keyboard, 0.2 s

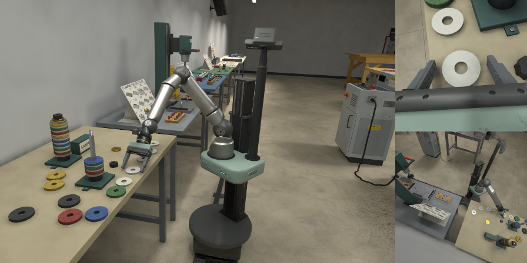R -278 583 1135, -25 68 -69, -94 0 34, 88. Base. Camera 601, 1 33 94, 100 -3 0

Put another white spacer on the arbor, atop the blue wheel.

> x38
